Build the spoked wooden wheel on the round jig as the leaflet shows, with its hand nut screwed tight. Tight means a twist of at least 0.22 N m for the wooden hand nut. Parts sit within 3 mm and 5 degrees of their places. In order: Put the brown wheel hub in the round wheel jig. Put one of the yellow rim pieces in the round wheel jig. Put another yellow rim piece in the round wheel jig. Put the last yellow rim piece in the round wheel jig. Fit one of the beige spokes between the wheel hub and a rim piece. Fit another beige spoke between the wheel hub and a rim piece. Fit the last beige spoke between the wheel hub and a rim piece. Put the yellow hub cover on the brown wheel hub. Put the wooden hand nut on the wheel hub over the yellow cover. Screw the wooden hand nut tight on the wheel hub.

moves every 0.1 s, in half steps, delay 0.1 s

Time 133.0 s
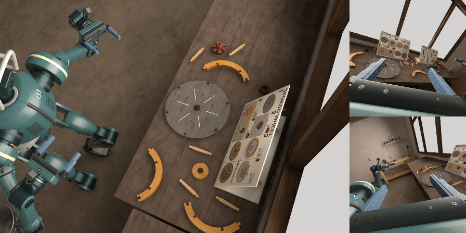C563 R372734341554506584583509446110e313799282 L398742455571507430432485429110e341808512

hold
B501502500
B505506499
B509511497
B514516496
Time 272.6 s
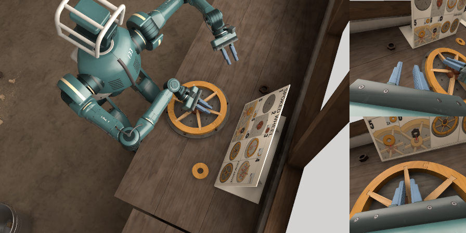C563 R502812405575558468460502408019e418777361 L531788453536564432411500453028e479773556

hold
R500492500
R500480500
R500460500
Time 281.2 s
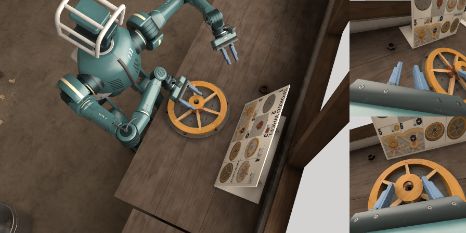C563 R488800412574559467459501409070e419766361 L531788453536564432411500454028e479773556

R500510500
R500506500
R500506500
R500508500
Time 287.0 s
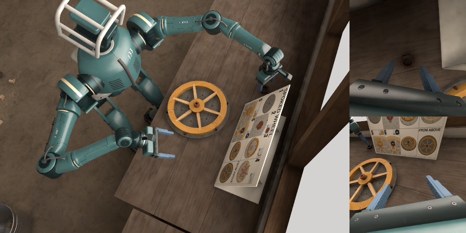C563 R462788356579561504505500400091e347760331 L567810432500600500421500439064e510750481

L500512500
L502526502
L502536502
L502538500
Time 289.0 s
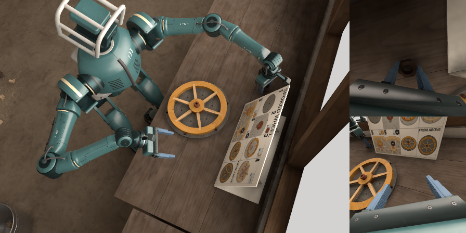C563 R462788356579561504504500400091e347760331 L568817432500600500420500439042e511754481

L500464500
L500480500
L500492500
hold
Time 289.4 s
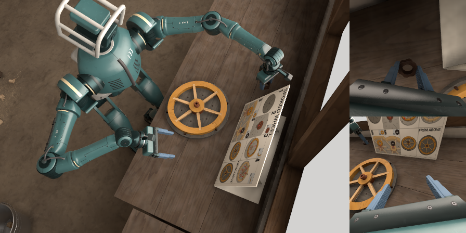C563 R462788356579561504504500400091e347760331 L568810432500600500420500439042e510751481

hold
hold
L484498496500498500500
L467494491500494500500
L443490487500490500500
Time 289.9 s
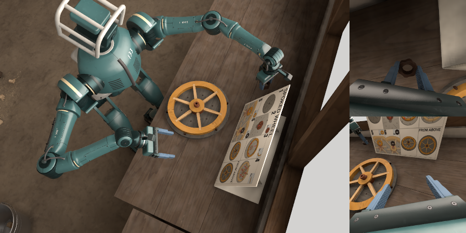C563 R462788356579561504504500400091e347760331 L566810432500600500421500439042e510750482

L422490482500486500500
L408490478500484500500e494466542
L402492477500482502500
L398494476500482502500
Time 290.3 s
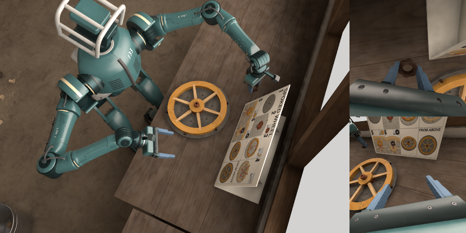C563 R462788356579561504505500400091e347760331 L551808428501600500427501432042e510744491

L398494476500482502500
L400492477500482502500
L401490475500482502500
L399490472500482500500
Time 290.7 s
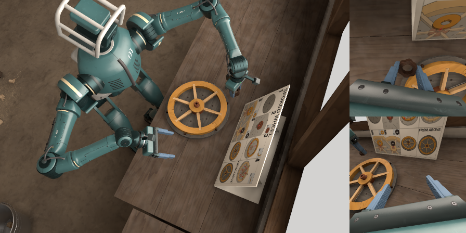C563 R462788356579561504505500400091e347760331 L529806423500600500437500422042e508739495

L399492472502482500500e491472480
L401492473502484502500e488468474
L401490473500484502500e488474470
L407490474500484500500e489478468
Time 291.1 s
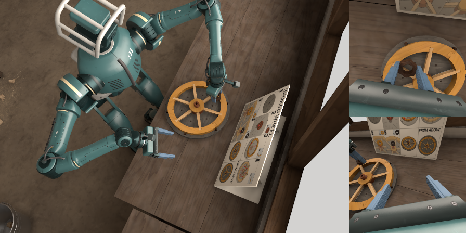C563 R462788356579561504504500400091e347760331 L506804418500600500448500415042e506733491

L413492474500486500500e487476466
L432494481500488502500
L457496489500492502500
L479498495
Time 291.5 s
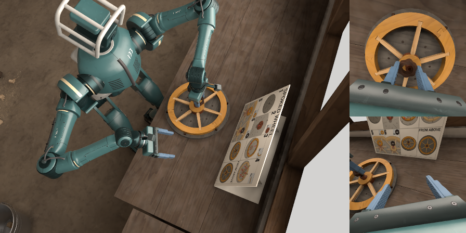C563 R462788356579561504504500400091e347760331 L488803413500600501457501410042e504729484

hold
hold
hold
hold
L502508500
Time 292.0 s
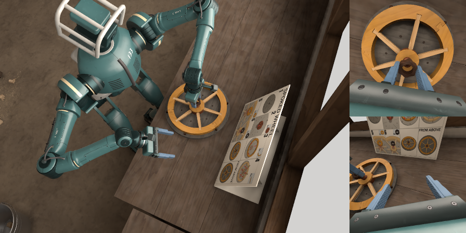C563 R462788356579561504504500400091e347760331 L485802412500600500458500409042e503728483

L504514501
L502514500
L500510500
L500508500
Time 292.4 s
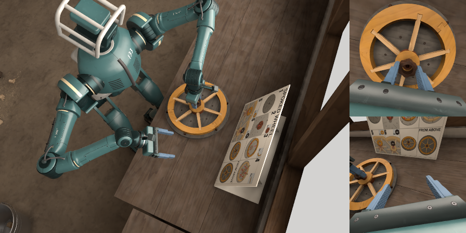C563 R462788356579561504504500400091e347760331 L486805412500600500458500409042e504729483

L500508500
L500508500
L500506500
L500504500
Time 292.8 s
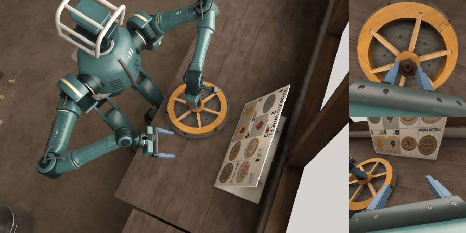C563 R462788356579561504504500400091e347760331 L486806413500600500458500409042e504730482

L500506500
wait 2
L500506500500544500500
L500506500500588500500
R500500500 L500506500500604500500
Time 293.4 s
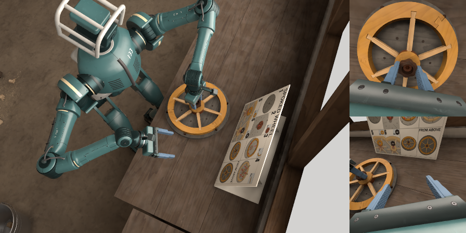C563 R462788356579561504504500400091e347760331 L486806412500600500440500420042e504731483

L502506500500606500500e506516499
L502506502500606500500
L502506502500606498500
L502506502502606498500
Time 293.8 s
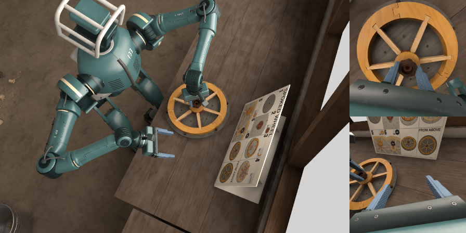C563 R461788356579561504504500400091e347760331 L485807412500600500401500486042e506735483

L504506503502606500500e506514501
L504506503500608500500
L504506503500608498500
L506506501502606498500
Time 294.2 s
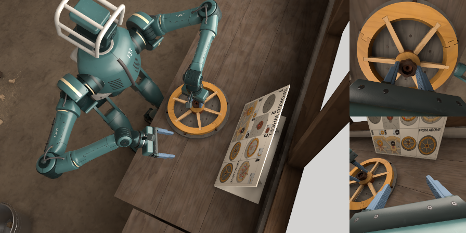C563 R461788356579561504504500400091e347760331 L485807412500600499421500562042e507738484

L506506501502604498500e504512501
L506506501500606500500
L506506501500606500500
L506506501500606498500e502512498
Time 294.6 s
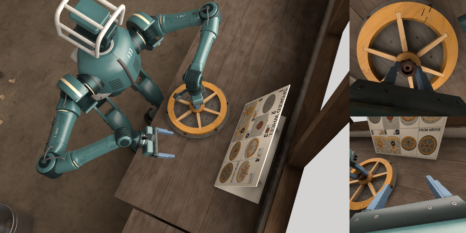C563 R461788356579561504504500400091e347760331 L485807413499600500488500599042e508741484

L506508499500606498500
L506508499500606498500
L506506499500606500500e502510498
L506508499500606500500
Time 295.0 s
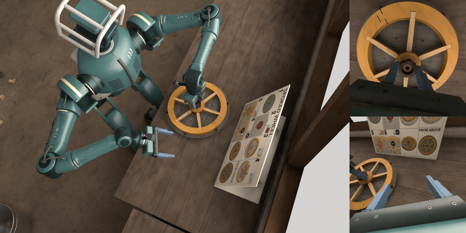C563 R461788356579561504504500400091e347760331 L485807413499600500562500578042e509744484

L505508497500606498500
L505508497500606498500
L505508497500598500500e502508500
L505506497500562500500
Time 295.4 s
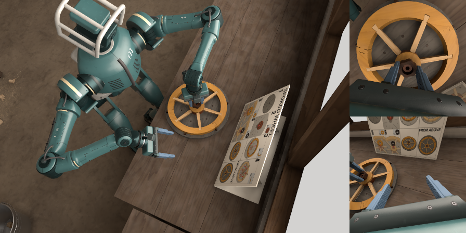C563 R461788356579561504505500400091e347760331 L485807413500600500599500511042e510747484

hold
L503506496500504498500
hold
L503506496500502500515
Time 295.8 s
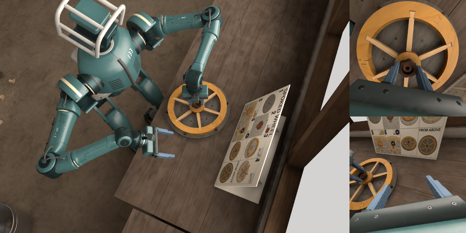C563 R461788356579561504504500400091e347760331 L485807413500600500600500493042e510747484

hold
L502506498
hold
L500500500500492498500
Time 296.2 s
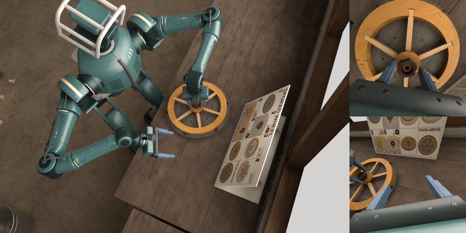C563 R462788356579561504504500400091e347760331 L486808412500600500600501492057e510747484

L500500500500454498500
L500500500500416500500
L500498500498398500500
L500498500498392500500e497486504
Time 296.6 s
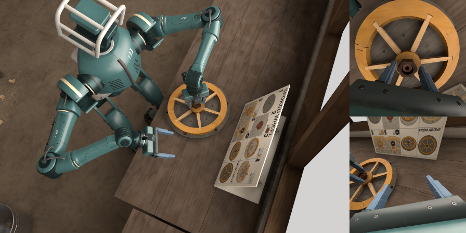C563 R462788356579561504504500400091e347760331 L486808413500600500594500534057e510746484

L500500500500392500500
L500500500500394500500
L500500500500394500500e496486499
L500500500500394500500
